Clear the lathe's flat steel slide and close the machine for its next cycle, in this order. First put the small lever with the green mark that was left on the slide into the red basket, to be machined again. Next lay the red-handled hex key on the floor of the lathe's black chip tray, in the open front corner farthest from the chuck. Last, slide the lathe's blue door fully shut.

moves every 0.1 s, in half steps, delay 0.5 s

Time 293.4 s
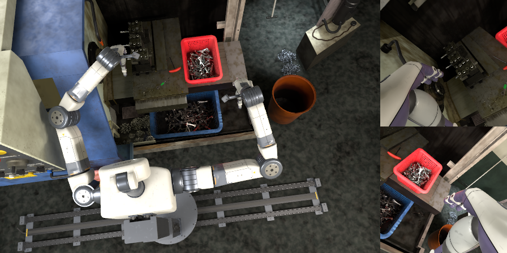C571 R544806393500600500488500599096t515488623i521606624m504606625r487607622l472604602e573809310 L413785427500600500512500401096t515512623i521394624m504394625r487393622l472396602e358776357

hold
Rm500498500
Ri498500500m500481499r500489501l500498501
Ri496500500m500456485r500458494l502476507
Ri495500500m502445462r502437467l506446496
Rm502459456r503450448l507439468
Ri498500500m502483469l505462455
Rl501489465
Rm500499494l500500486
Rm500500496r500500495l501500495
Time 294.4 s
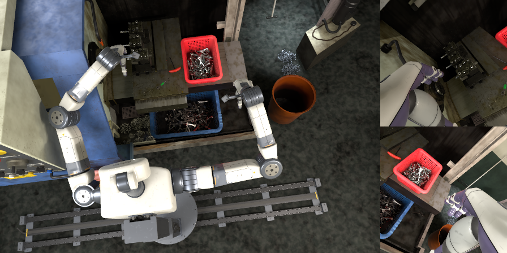C571 R544806393500600500488500599085t515488623i518605624m504572617r487576620l473589608e573809310 L413785427500600500512500401096t515512623i521394624m504394625r487393622l472396602e358776357

Rl501501497 B500497503
Rr500501497l500501497 B500488512
Rl500501499 B500476524
B499463537
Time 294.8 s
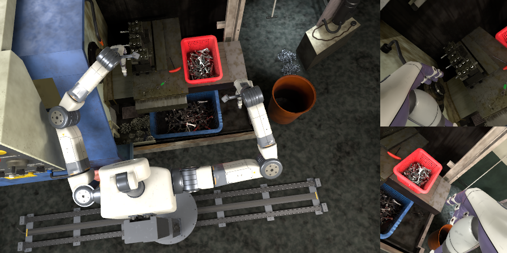C571 R544805393500600500488500599072t515488623i515605624m506544578r490540571l478538564e573809310 L413785427500600500512500401096t515512623i521394624m504394625r487393622l472396602e358776357

B498453547
B497444555
B494438561
B490435564
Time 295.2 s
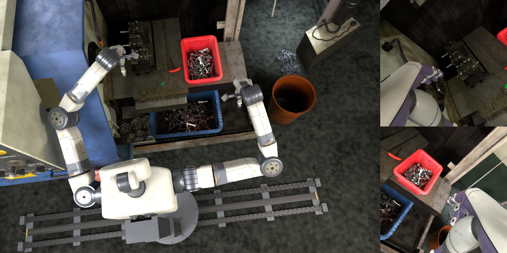C571 R543805395500600500486500599072t515488623i515605624m506544575r490540566l479539560e574809312 L412785427500600500514500401096t515512623i521394624m504394625r487393622l472396602e358776357

B487435565
B485437564
B483442561
B482449555
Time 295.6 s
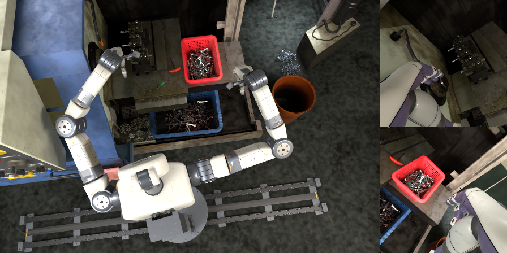C571 R546805412500600500472500596072t515488623i515605624m506544575r490541566l479539560e586809332 L411786424500600500528500404096t515512623i521394624m504394625r487393622l472396602e366776348

B483459545
B486469534
B490479523
B495490511
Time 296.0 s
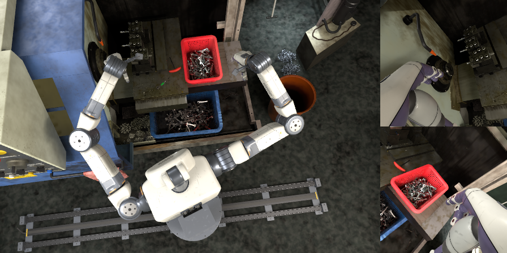C571 R547805429500600500454500589072t515488623i515606624m506544575r490541566l479539560e601808358 L412785416500600500546500411096t515512623i521394624m504394625r487393622l472396602e382776333

hold
hold
hold
hold
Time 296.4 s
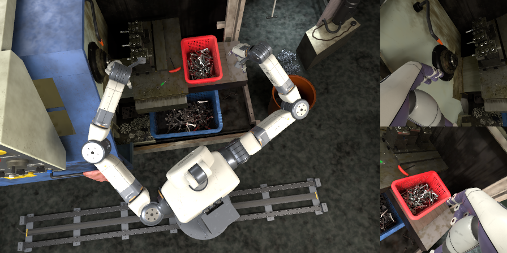C571 R546806437500600500444500583072t515488623i515606624m506544575r490541567l479539560e608809376 L414785408500600500556500417096t515512623i521394624m504394625r487393622l472396602e395776321

hold
hold
hold
hold
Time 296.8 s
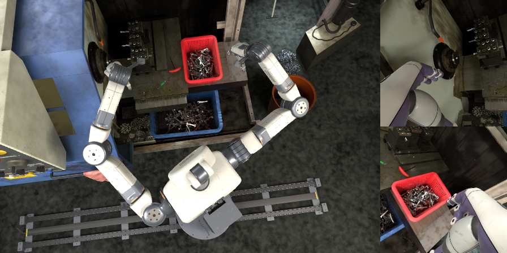C571 R544806438500600500443500582072t515488623i515606624m506544575r490541567l479539560e609809379 L413786407500600500557500418096t515512623i521394624m504394625r487393622l472396602e397776319

hold
hold
R479514503500498500500
R455530505500496500500
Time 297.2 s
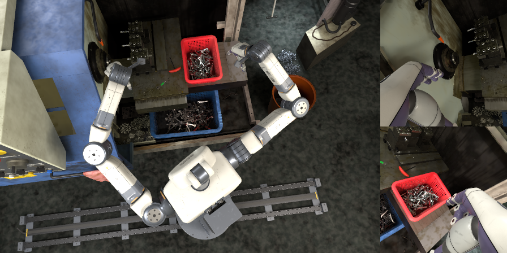C571 R545806438500600500443500582072t515488623i515606624m506544575r490541567l479539560e609809379 L413785407500600500557500418096t515512623i521394624m504394625r487393622l472396602e397776319

R430546510500496500500
R412554515500494500500
R405558517500494500500
R405558517501494501500
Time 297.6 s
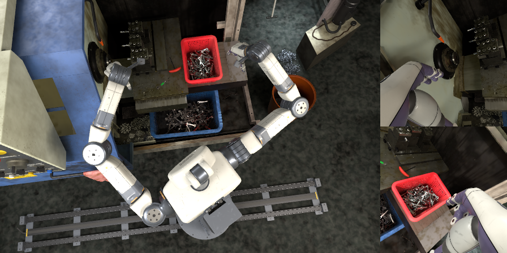C571 R544806438500600500443500582072t515488623i515606624m506544575r490541566l479539560e609809379 L413786407500600500557500418096t515512623i521394624m504394625r487393622l472396602e397776319

R403560516500494503500
R402560517500492503500
R400560516500492503500
R399560517501494501500
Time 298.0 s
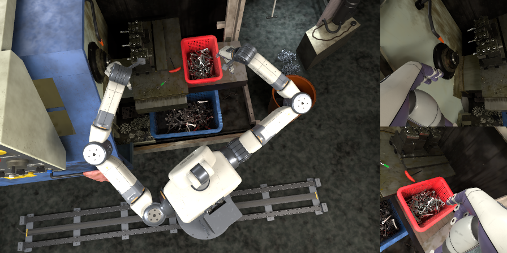C571 R529815440501600500439501580072t515488623i515606624m506544575r490541567l479539560e608798378 L413785407500600500557500418096t515512623i521394624m504394625r487393622l472396602e397776319

R399558517501494501500
R399560514500494503500
R403562516500494503500
R405562517501492501500t500501500i500499500
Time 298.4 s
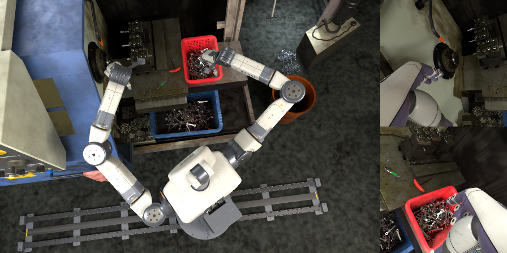C571 R509828444501600499436501576072t515488623i515606624m506544575r490541567l479539560e598780382 L413785407500600500557500418096t515512623i521394624m504394625r487393622l472396602e397776319

R405562517501490501500t500506502i500494502m500500499r500500499l500500499
R405562517501490501500t500504501i500496501
R406564515501492501500t500508501i500491501
R407566511t500512500i500489500
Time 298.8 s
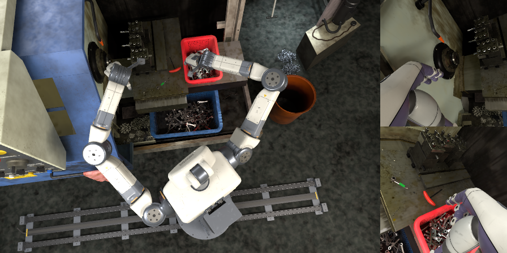C571 R488840447501600499432501573072t515488623i515606624m506544575r490541567l479539560e579770391 L413786407500600500557500418096t515512623i521394624m504394625r487393622l472396602e397776319

R413568511t500511498i500491499m500500501e414548528
R421566510t500510492i500491490e435570531
R450546509t500511485i500488482e466560523
R481520507t501510485i501490484
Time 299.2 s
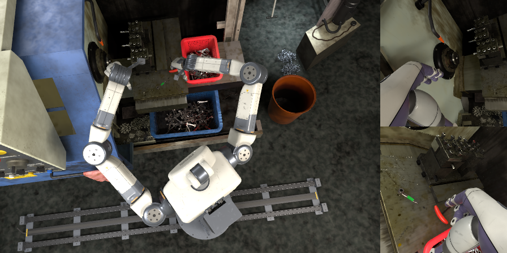C571 R469854450501600499427501569064t515492624i515600626m506544574r490540566l479539559e558772400 L413786407500600500557500418096t515512623i521394624m504394625r487393622l472396602e397776319

Rt501512489i501490491
Rt500506497i499500501
Rt500508497i501494498m500500498r500500499l500500499
Rt501503499i501495499m500500499r500500501l500500501
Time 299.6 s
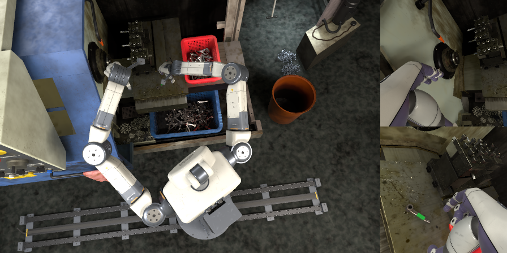C571 R451867452501600499427501568042t515507620i516585620m506544575r490540566l479539559e540782407 L413785407500600500557500418096t515512623i521394624m504394625r487393622l472396602e397776319

Rr500500501l500500501
Rt500501500m500500501
hold
hold
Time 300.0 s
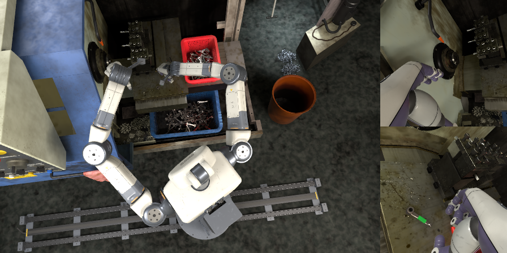C571 R450868452500600500427500568025t516520607i516576609m506544575r490540566l479539559e538785408 L413785407500600500557500418096t515512623i521394624m504394625r487393622l472396602e397776319

R503498500t501505499i501493498m500500498r500500498l500500498
R512492505501502501500t500501500i500499500m501500500r499500500l501500500
R526480513503502500500m500500501
R545468519505504497500m500500501r500500501l500500501
R562456523508506497500
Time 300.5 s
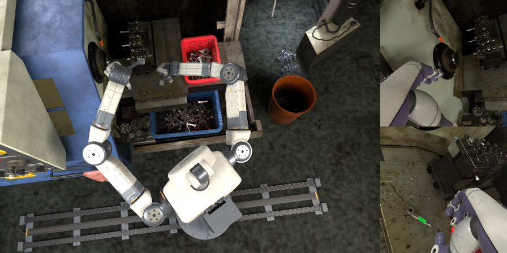C571 R450869453500600500427500568018t517523606i517570607m506544574r490540566l479539560e538785408 L413786407500600500557500418096t515512623i521394624m504394625r487393622l472396602e397776319

R579448525508508497500
R592442523507508498500i500501500
R602438518508508500500
R607440509508510500500e597476463
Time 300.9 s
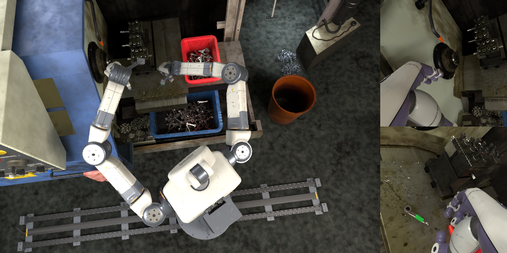C571 R453867454500600501427499569015t517525606i517568607m507544574r490540566l479539559e540784407 L413786407500600500557500418096t515512623i521394624m504394625r487393622l472396602e397776319

R609444501506510500500e600482457
R607448488504510501500
R599456476504508504500
R584466465505504507500e602528452
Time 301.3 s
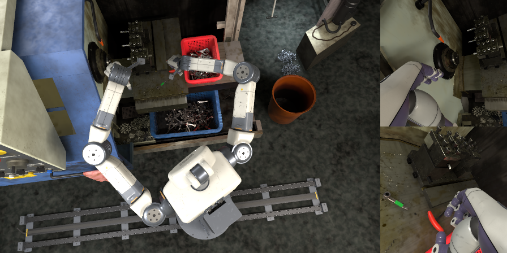C571 R468856459502600507431497572017t516525606i517569607m506544574r490540566l478539560e554779404 L413786407500600500557500418096t515512623i521394624m504394625r487393622l472396602e397776319

R571474456502502510500e595540451
R552482450501500511500e582552456
R534488444501496511500e571564462
R515492441502492513500e558570468
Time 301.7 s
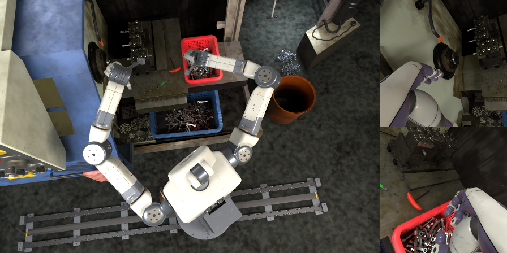C571 R491844459502599512436492577017t516525606i517570607m506544574r490540566l478539560e576776396 L413785407500600500557500418096t515512623i521394624m504394625r487393622l472396602e397776319

R501492442502490513500e547574475
R490492443502490513500e533572481
R483492444502488513500e522568487
R479490449504488514500e514562491
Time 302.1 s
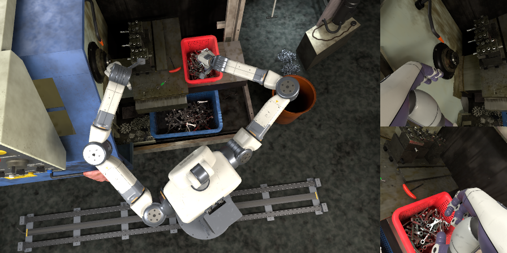C571 R506838451495599514439485578017t516525606i517570607m506544574r490540566l478539560e596784386 L413786407500600500557500418096t515512623i521394624m504394625r487393622l472396602e397776319

R478488456503488511500e507554495
R478490462503490508500e501546501
R483494471502492507500e499534501 Le499500501
R486494482503494505500e500522500
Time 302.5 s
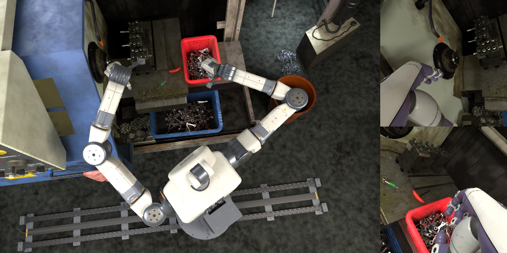C571 R507836439484597516436478573017t516525606i517570607m506544574r490540566l478539560e606800380 L413786407500600500557500418096t515512623i521394624m504394625r487393622l472396602e397776319

R494498492e500510500
Re499504501
hold
hold
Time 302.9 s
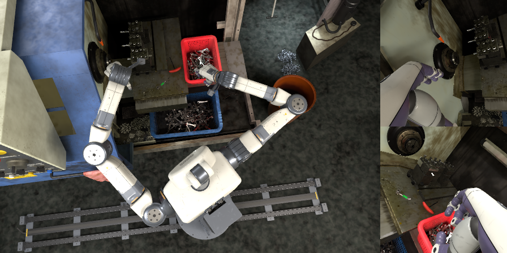C571 R502834429475595517432470567017t516525606i517570607m506544574r490540566l478539560e608812379 L413785407500600500557500418096t515512623i521394624m504394625r487393622l472396602e397776319

hold
hold
R500502503499500501500
R502506510496502502500
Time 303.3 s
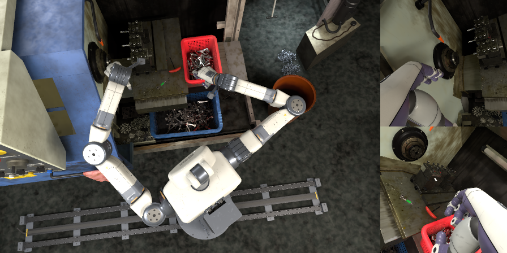C571 R500833426472595518431468565017t516525606i517570607m506544574r490540566l478539560e608815380 L413786407500600500557500418096t515512623i521394624m504394625r487393622l472396602e397776319

R504512520495506503500e499516501
R506518527492508506500e495530503
R503524532491508508500e489540506
R499532537488508508500e486540509
R494538540485510508500e480542514
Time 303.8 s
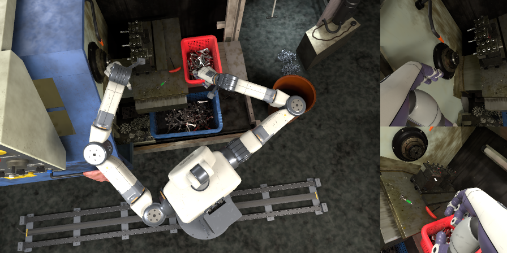C571 R500833427472594517431468565017t516525606i517570607m506544574r490540566l478539560e608815380 L413785407500600500557500418096t515512623i521394624m504394625r487393622l472396602e397776319

R487546539483508507500e474546520
R478552540483508507500e466548523
R467558537482506505500e459548528
R452560533483502504500e449542533
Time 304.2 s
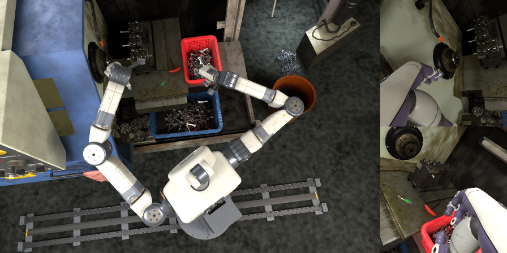C571 R501837432469594513435469570017t516525606i517570607m506544574r490540566l478539560e607820380 L413786407500600500557500418096t515512623i521394624m504394625r487393622l472396602e397776319

R441562528483500501500e443538537
R429562523486498498500e434530541
R422560516488494495500e429522544
R414554509491492492500e423512544
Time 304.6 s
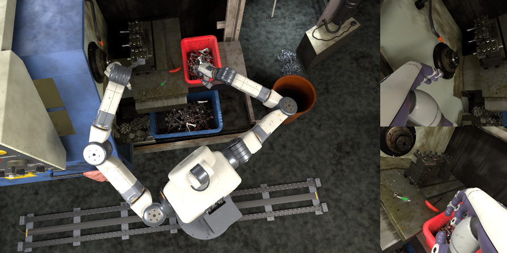C571 R498846439465594504441475577017t516525606i517570607m506544574r490540566l478539560e602830384 L413786407500600500557500418096t515512623i521394624m504394625r487393622l472396602e397776319

R411548507494492489500e418502544
R412538505498490487500e416490543
R417532503502490483500e417480542
R425524506506490481500e423472536
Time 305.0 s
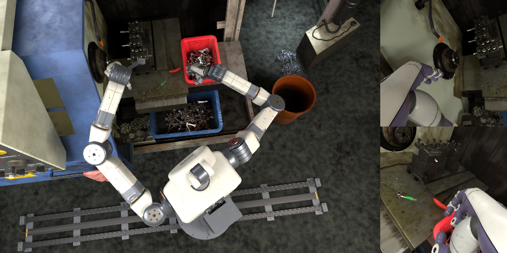C571 R486859445464593492442484580017t516525606i517570607m506544574r490540566l478539560e589838392 L413785407500600500557500418096t515512623i521394624m504394625r487393622l472396602e397776319

R434516508509492481500e427466531
R443510510510492482500e432462525
R454504513512494484500e442462520
R463498515512496484500e449462516
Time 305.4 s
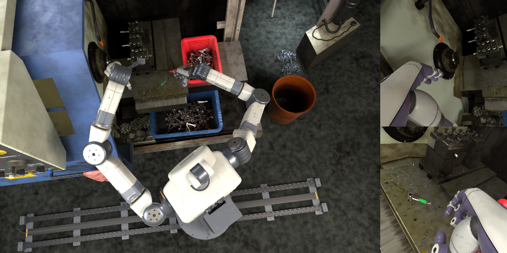C571 R468870446472595485435493576017t516525606i517570607m506544574r490540566l478539560e572839401 L413785407500600500557500418096t515512623i521394624m504394625r487393622l472396602e397776319

R473496516513496485500e457466512
R478492515511498488500e466470508
R484494512509498490500e475476504
R491494508508498494500e483482504
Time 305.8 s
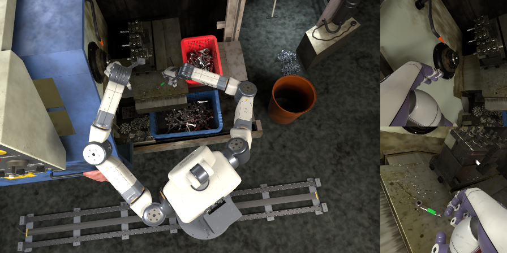C571 R454874448486598488430498571017t516525606i517570607m506544574r490540566l478539560e556832408 L413786407500600500557500418096t515512623i521394624m504394625r487393622l472396602e397776319

R496496504
hold
hold
hold
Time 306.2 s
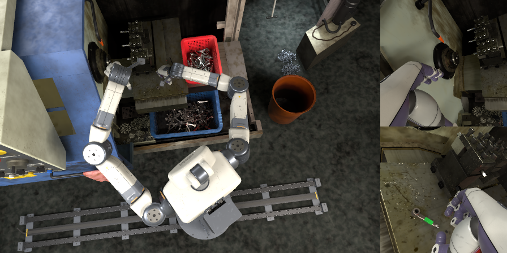C571 R448873452497600496428500569017t516525606i517570607m506544574r490540566l478539560e547825411 L413786407500600500557500418096t515512623i521394624m504394625r487393622l472396602e397776319

hold
R488520495
R477540490
R474552487499502499500
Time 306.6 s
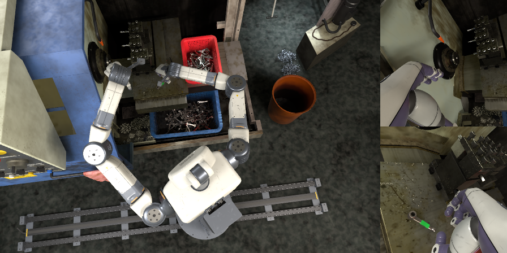C571 R447872453500600500427500569017t516525606i517570607m506544574r490540566l478539560e544822411 L413785407500600500557500418096t515512623i521394624m504394625r487393622l472396602e397776319

R477552490
R484544494
R494540498
R497532500
R499530499
